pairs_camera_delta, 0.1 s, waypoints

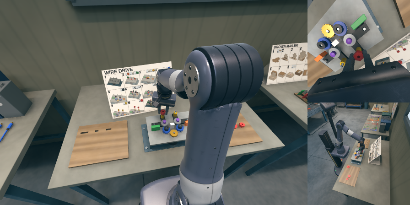R 50 50 708, 0 69 72, -98 -15 14, 28. Base. Head -10 46. Camera 677, 0 -70 -72

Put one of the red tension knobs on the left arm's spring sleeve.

position x=+0 y=+2 z=+1 rotation rx=-0.5 ry=+19.2 rz=+19.7 grip=-27 | head pan=-0.3 tilt=+0.1
